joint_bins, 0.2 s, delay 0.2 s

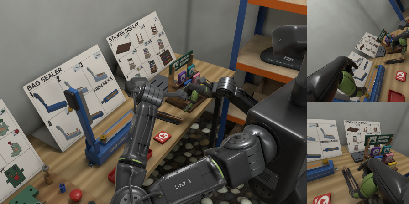R joints 26 14 -35 122 1 -88 77, 501 -49 109, 33 48 -82, 89 -44 10, 41, tips 15 9 124, 15 85 126, 6 44 74, -10 40 66, -22 39 60. L joints 63 78 -37 132 76 -60 24, 439 236 299, 39 -11 -91, -78 48 -39, 41, tips 15 -8 124, 14 -85 125, 6 -43 74, -10 -41 66, -21 -39 60. Torso joints 381. Base. Camera -242 778 946, 60 -53 -60, -66 -75 0

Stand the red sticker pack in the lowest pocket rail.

140 124 117 116 144 130 113 108 128 128 128 128 128 128 128 128 128 128 128 128 128 128 128 128 128 128 128 128 128 128 109 128 128 128 128 128 128 128 128 128 128 128 128 128 128 128 128 128 128 128
